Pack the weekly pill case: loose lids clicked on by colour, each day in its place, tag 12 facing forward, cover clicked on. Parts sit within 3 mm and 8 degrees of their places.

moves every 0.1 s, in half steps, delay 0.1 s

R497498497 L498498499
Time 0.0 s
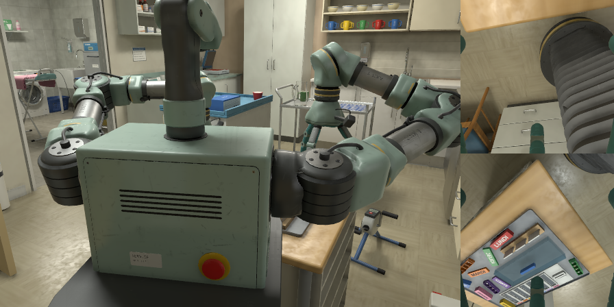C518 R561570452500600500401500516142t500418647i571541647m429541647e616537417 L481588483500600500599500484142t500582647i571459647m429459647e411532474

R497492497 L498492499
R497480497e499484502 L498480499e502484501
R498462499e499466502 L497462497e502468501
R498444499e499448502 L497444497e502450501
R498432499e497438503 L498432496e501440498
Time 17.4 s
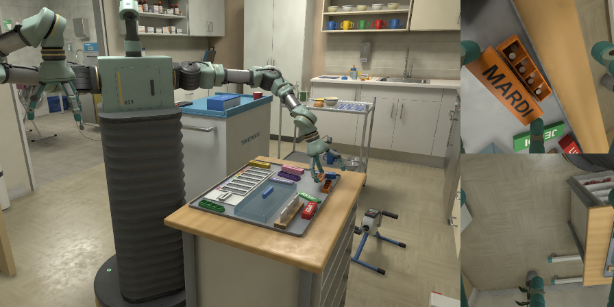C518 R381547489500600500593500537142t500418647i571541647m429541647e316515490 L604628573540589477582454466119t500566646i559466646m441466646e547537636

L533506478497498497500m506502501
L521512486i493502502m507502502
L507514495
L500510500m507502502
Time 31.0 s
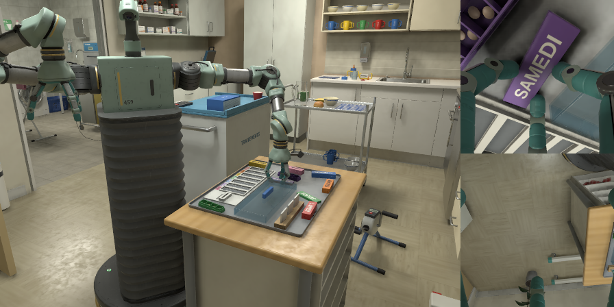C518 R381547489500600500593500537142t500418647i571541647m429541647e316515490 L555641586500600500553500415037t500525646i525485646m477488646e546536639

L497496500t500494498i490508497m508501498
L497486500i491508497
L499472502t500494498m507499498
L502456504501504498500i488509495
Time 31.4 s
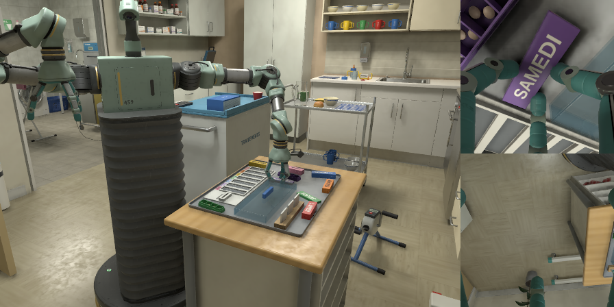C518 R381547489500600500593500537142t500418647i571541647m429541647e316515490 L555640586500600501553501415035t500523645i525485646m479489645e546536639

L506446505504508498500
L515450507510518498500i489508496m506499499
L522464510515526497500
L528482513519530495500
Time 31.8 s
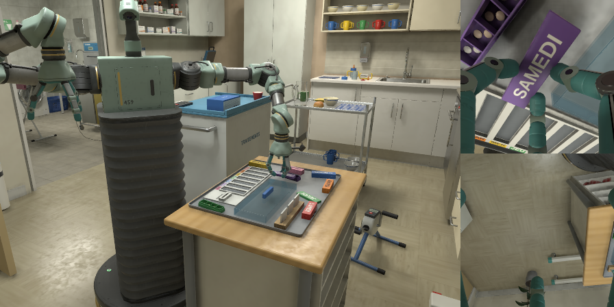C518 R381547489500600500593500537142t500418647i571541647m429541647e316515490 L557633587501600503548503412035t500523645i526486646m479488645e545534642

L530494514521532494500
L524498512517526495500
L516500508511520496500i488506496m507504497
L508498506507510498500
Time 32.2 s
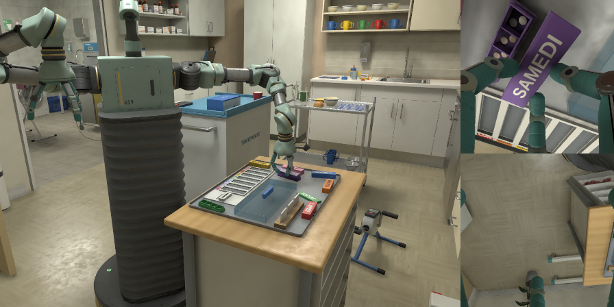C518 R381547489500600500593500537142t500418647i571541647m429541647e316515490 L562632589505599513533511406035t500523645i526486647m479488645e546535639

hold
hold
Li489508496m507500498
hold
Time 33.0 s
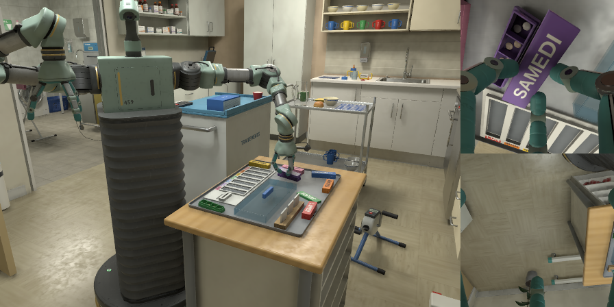C518 R381547489500600500593500537142t500418647i571541647m429541647e316515490 L563632590507599516529513405034t500523645i526485647m480490645e546535638

L509508549501508496500
L507514536
L502518520i489508495m507499498
L501514508501500498500
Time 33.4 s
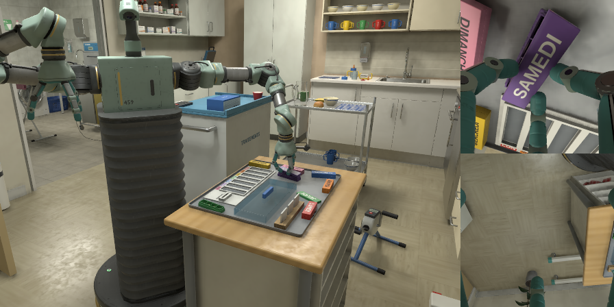C518 R381547489500600500593500537142t500418647i571541647m429541647e316515490 L565634597509598516526513404034t500523645i526485647m480490645e545533642

L499508504
L499502507
L497500513500500500500i488506496m506503498
L497500513493500502500
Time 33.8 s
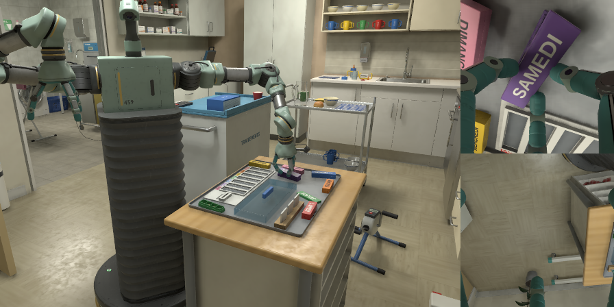C518 R381547489500600500593500537142t500418647i571541647m429541647e316515490 L565636598509598517526514404034t500523645i526486646m480489645e545534641

L497500510488500506500
L499502507481500508500
L502504504480500509500
L502504504481500508500i489507496m506500498
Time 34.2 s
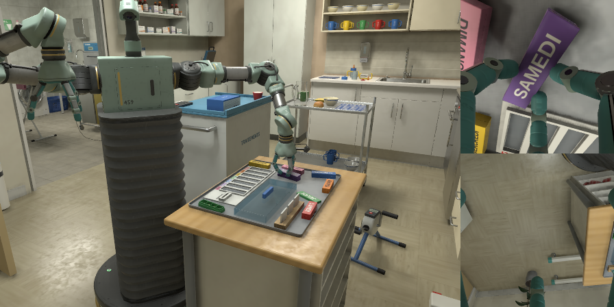C518 R381547489500600500593500537142t500418647i571541647m429541647e316515490 L565637599506599510525508404033t500523645i526485646m480491645e544533644

L500502503485500506500
L499500502
Li490508496m506499498
hold
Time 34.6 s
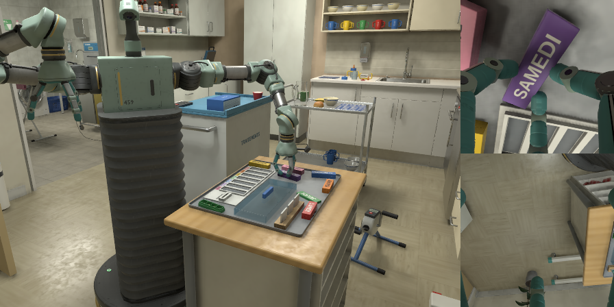C518 R381547489500600500593500537142t500418647i571541647m429541647e316515490 L565638600503600502525501403033t500522645i526485646m480491645e543531646

hold
Lt500497499i493506497m505499498
Lt500499500i497502500m502500500
L497498500t500501500i501500500m499500500
Lt500502500i502499500m498499500
Lt500503500i503499500m497498500
Lt500504500i503498500m496498500
Lt500510501i506496500m492494501
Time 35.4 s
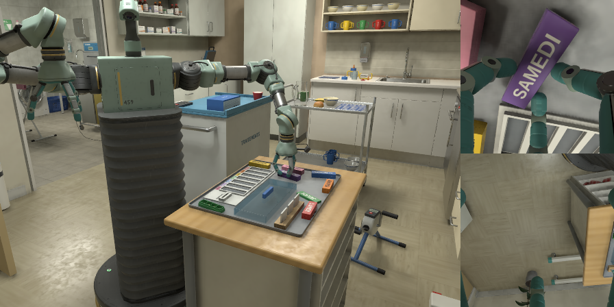C518 R381547489500600500593500537142t500418647i571541647m429541647e316515490 L565638599503600502525501403038t500525645i528484647m478490645e543531646

Lt500509501i504498500m492494501
Lt500508501i501499500
Lm496497501
Lm498498501
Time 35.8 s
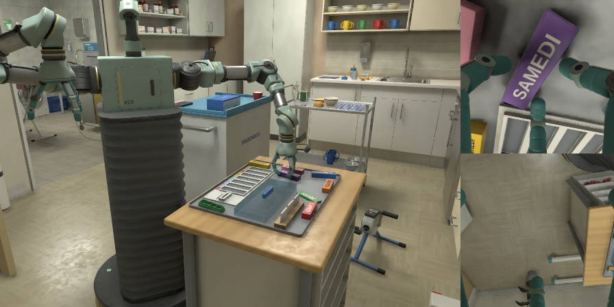C518 R381547489500600500593500537142t500418647i571541647m429541647e316515490 L565638599503600502525501403054t500534646i533481647m471484646e543531646

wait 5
L497494500
L497480500
L499466502
L511466506509498492500
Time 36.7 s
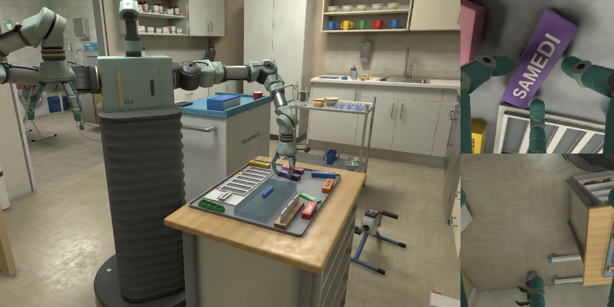C518 R381547489500600500593500537142t500418647i571541647m429541647e316515490 L565637599503600502525501403056t500536646i532482647m469482647e543531646

L521474512518496484500
L530482514526496475500
L531488515527496473500
L522498510519496480500
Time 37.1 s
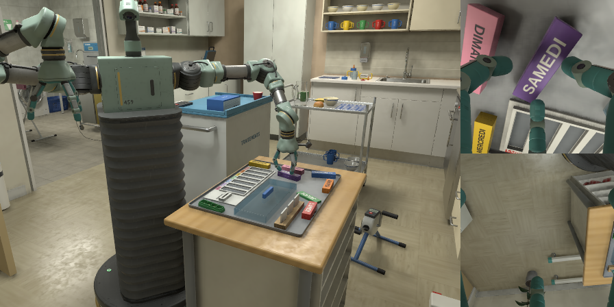C518 R381547489500600500593500537142t500418647i571541647m429541647e316515490 L568633601510599510527507404056t500536646i532482647m469482647e543530647

L512508507
L503518503
L499524502501500498500
L499526502
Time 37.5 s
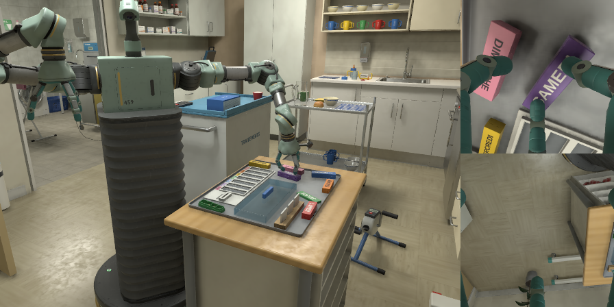C518 R381547489500600500593500537142t500418647i571541647m429541647e316515490 L572634602518597518530512405056t500536646i532482647m469482646e544532644

L497530503
L499530504t500502501
Lm498502502
Lt500504502m497503503
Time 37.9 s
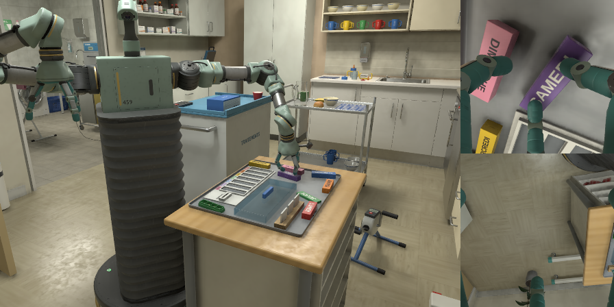C518 R379547489500600500593500537142t500418647i571541647m429541647e316515490 L571634602518597517530511405055t500534645i532482647m471480645e544533643

Lt500505502m496504503
hold
Lt500506503m495504504
L501516506m494505504
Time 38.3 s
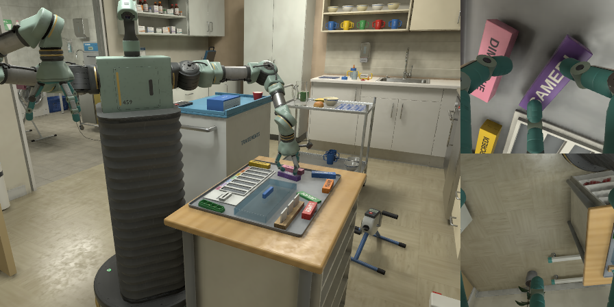C518 R380548489500600500593500537142t500418647i571541647m429541647e316515490 L571634602518597517530511405055t500534645i532482647m471480645e544533643

L501500506t500507503m493505504
L502486504
L502474504t500506502m492504503
L502460494500506500500m493502501
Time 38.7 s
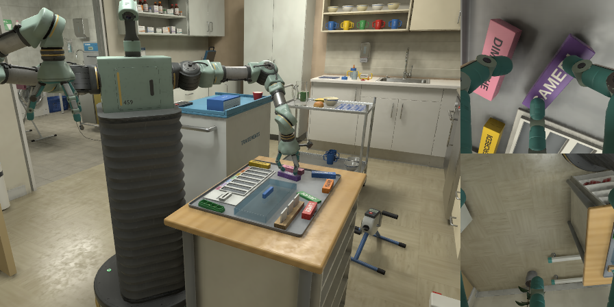C518 R381547489500600500593500537142t500418647i571541647m429541647e316515490 L571633602518597518529512405058t500539648i532482647m468484648e544532644

L502446481500514503500t500498499m498499500
L503448451499534507500t500499498i503499500m500496498
L513462415498558512500m502495498
L522478381497580516500
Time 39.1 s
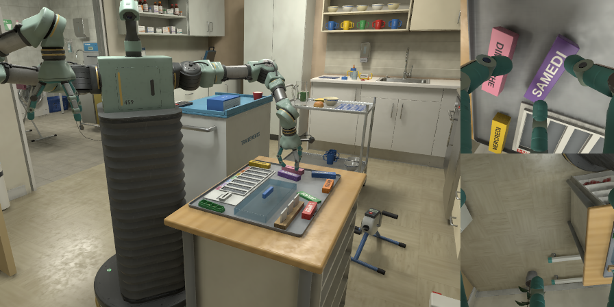C518 R380547489500600500593500537142t500418647i571541647m429541647e316515490 L572626598517597516519513403061t500539647i533481647m465483648e543530645

L528490358498594519500i501499500
L528496348496600520500e529548400
L528498345496602520500
L528500345496602520500
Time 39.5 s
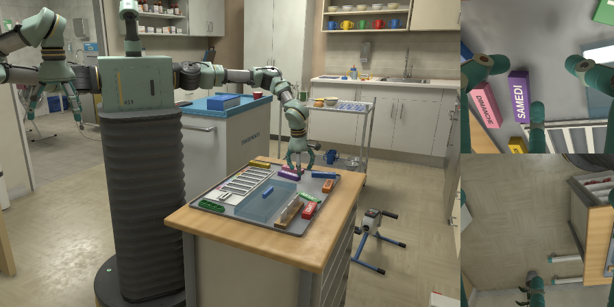C518 R381547489500600500593500537142t500418647i571541647m429541647e316515490 L577625575512599507467510406063t500540647i534480647m466480647e547537634

L527504349495600519500
L521508370496586517500
L515506402496564512500
L508504439497542507500
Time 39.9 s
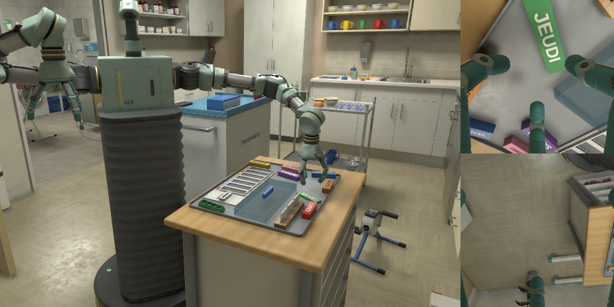C518 R381547489500600500593500537142t500418647i571541647m429541647e316515490 L581626551502600501423502436063t500540647i534480647m466480647e550544613

L503500471
hold
hold
hold
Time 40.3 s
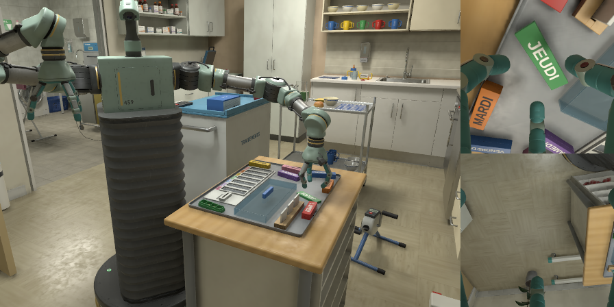C518 R381547489500600500593500537142t500418647i571541647m429541647e316515490 L582627545500600499415500447063t500540647i534480647m466480647e549546605

hold
L491512514
L485526524503498500500
L482540529
L484546523
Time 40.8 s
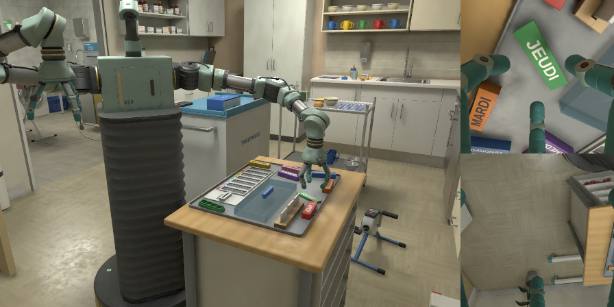C518 R381547489500600500593500537142t500418647i571541647m429541647e316515490 L581629546500600500415500447063t500540647i534480647m466480647e549546606

L490550515
L495550506t500496500i496502500m504502500
L496540502t500488500i489506500m511506500
L497526500t500488500m511506500
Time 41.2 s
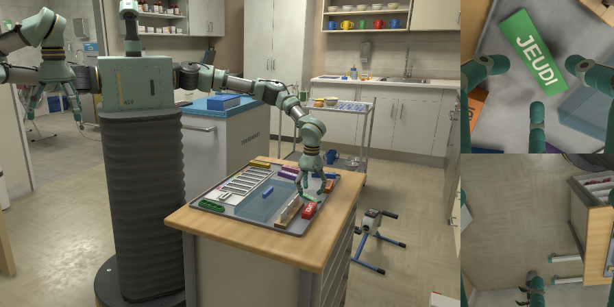C518 R381547489500600500593500537142t500418647i571541647m429541647e316515490 L579637549500600500416500446062t500539647i534481647m466480647e549550606

L499512502t500498499i497502499m503502499
Lt500494498i492505497m508505497
Lt500491497i489507496m511507496
Li488507496m511507496
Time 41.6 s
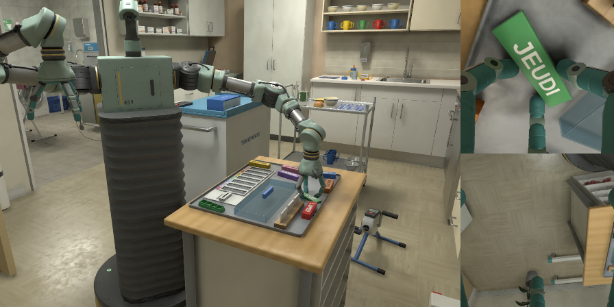C518 R381547489500600500593500537142t500418647i571541647m429541647e316515490 L579641549500600500416500446043t500531646i526485646m475485646e548551605

Lt500491498i492505497
Li496505498m504505498
Li495505498m505505498
L499496502
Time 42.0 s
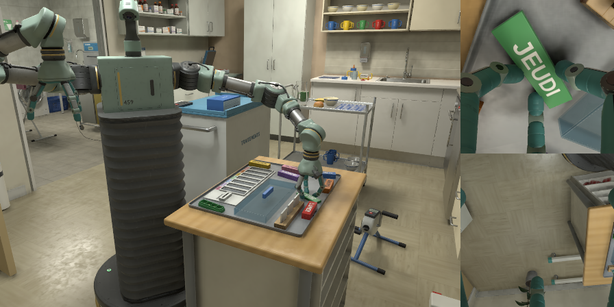C518 R380547489500600500593500537142t500418647i571541647m429541647e316515490 L579641549500600500416500446034t500529646i519487645m481487645e548552605

L499486502
L499470502
L496448502
L489434501500498500500
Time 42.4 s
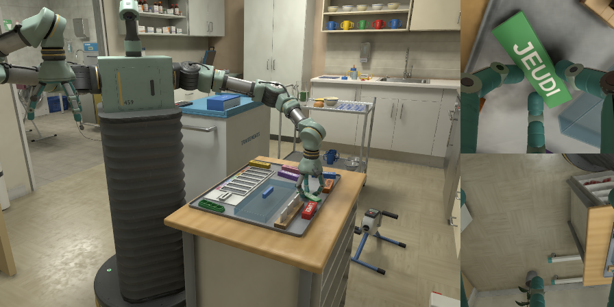C518 R381547489500600500593500537142t500418647i571541647m429541647e316515490 L579639549500600500416500446033t500529646i518487645m481487645e548551606

L467426496499496502500
L439426489497494503500
L409432482499490504500
L387442478498486506500
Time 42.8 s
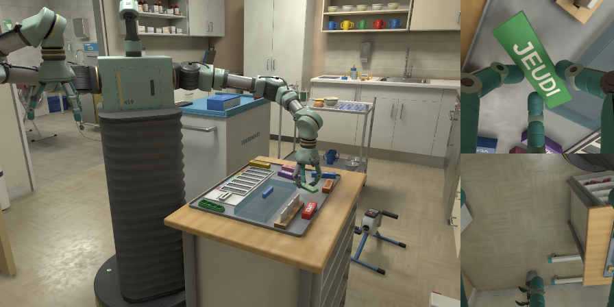C518 R381547489500600500593500537142t500418647i571541647m429541647e316515490 L573628548499600500417499445033t500529646i518487645m482487645e549545610

L374462478498484506500
L370480477497484507500
L367492477497486507500
L368498475497486507500
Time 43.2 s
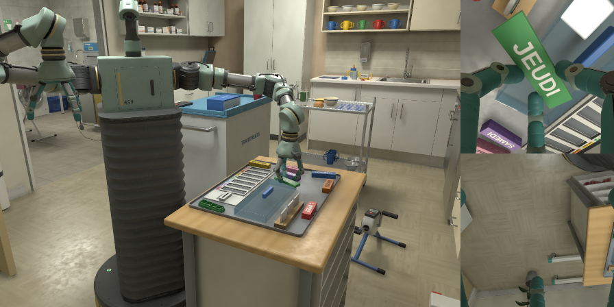C518 R381547489500600500593500537142t500418647i571541647m429541647e316515490 L553622544496600498422496438033t500529646i518487645m482487645e550543613

L368498475497484507500
L368502475498484509500e499512466
L368508475498484509500e497520456
L368518475497484507500
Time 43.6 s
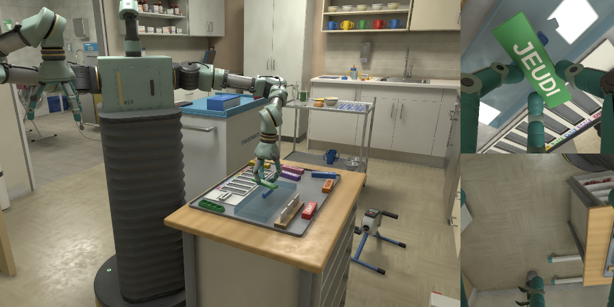C518 R381547489500600500593500537142t500418647i571541647m429541647e316515490 L532622540492600496428492431033t500529646i518487645m482487645e549545611

L368526478497484507500
L368532478497484507500
L373534479497486507500
L380534480497486507500
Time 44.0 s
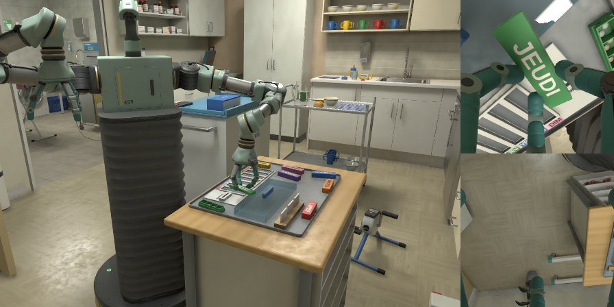C518 R381547489500600500593500537142t500418647i571541647m429541647e316515490 L510627536489599493435488425033t500529646i518487645m482487645e548551602

L405528484498490506500t500491497i496506498m504506498
L432520489499492504500
L464510494
L483504499
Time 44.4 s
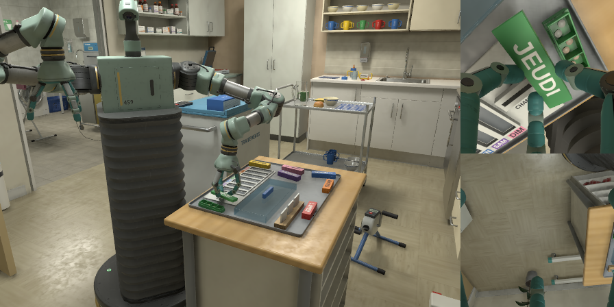C518 R380547489500600500593500537142t500418647i571541647m429541647e316515490 L495632533486599492439485422033t500529646i518487645m482487645e545558594

hold
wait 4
L502498501
hold
hold
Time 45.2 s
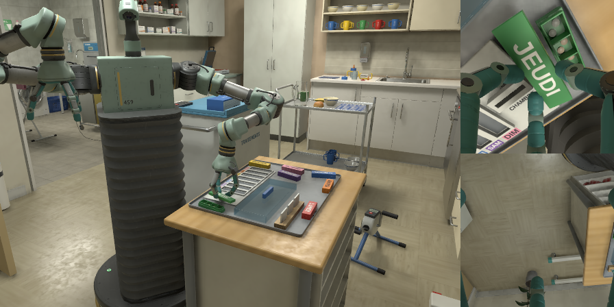C518 R380547489500600500593500537142t500418647i571541647m429541647e316515490 L494632533486599492440485421033t500529646i518487645m482487645e544560593

hold
L484500495497500500500
L469502488
L455504482497500500500
L454508481497500500500
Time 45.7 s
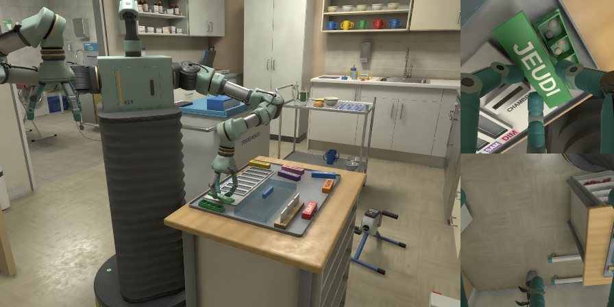C518 R380547489500600500593500537142t500418647i571541647m429541647e316515490 L492632532486599491440484422033t500529646i518487645m482487645e544560591

L464512487497500500500
L479516494i497507498m503506498
L493514499
L496508502i495505497m505505497
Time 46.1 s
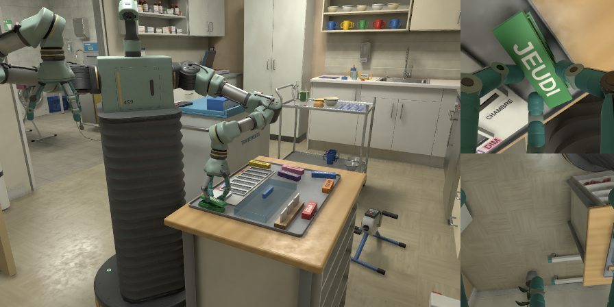C518 R380547488500600500593500537142t500418647i571541647m429541647e316515490 L486635529486598490440483422033t500529646i518487645m481487645e541564587

L493504502
L489500501
L488500498502500494500
L491502498506500489500
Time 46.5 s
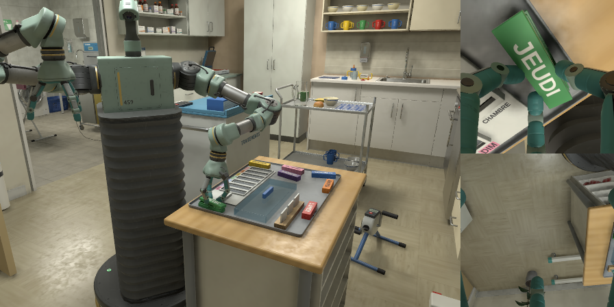C518 R380547489500600500593500537142t500418647i571541647m429541647e316515490 L485636529486598489440483422032t500529646i518487644m482487644e541565586

L494502498511500483500
L496504499512500482500
L496504499512500482500
L498504499509500486500
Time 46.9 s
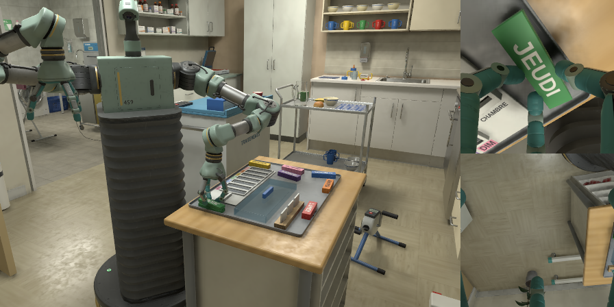C518 R380547489500600500593500537142t500418647i571541647m429541647e316515490 L484637529493600494439491421032t500529646i518487644m482487644e539565580

hold
hold
L500498503501500498500
hold
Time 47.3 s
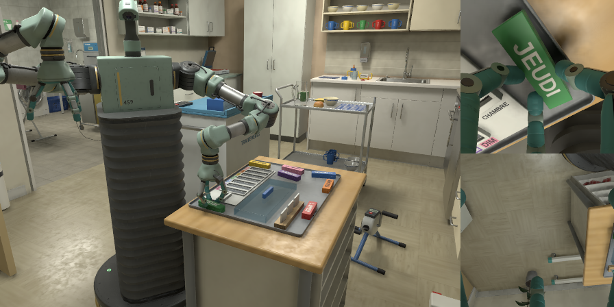C518 R380547489500600500593500537142t500418647i571541647m429541647e316515490 L484638529499600498439498421032t500529646i517487644m482487644e537565575

hold
hold
L499498502t500493498i498504499m502504499
Lt500499499i504500501m496500501
Lt500505500i511496502m489496502
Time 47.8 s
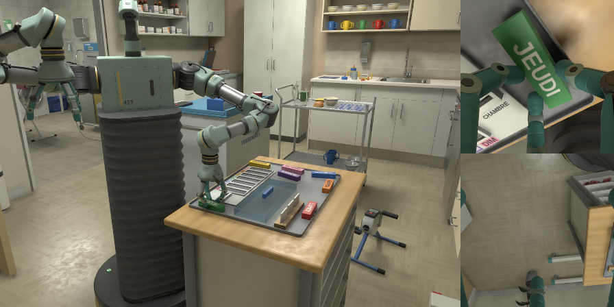C518 R380547489500600500593500537142t500418647i571541647m429541647e316515490 L484638529499600498439498421032t500529646i517487644m482487644e537565575

Lt500507500i513495502m487495502
Lt500507501i513495502m487495502
Lt500504500i507497501m493497501
Li503499500m497499500
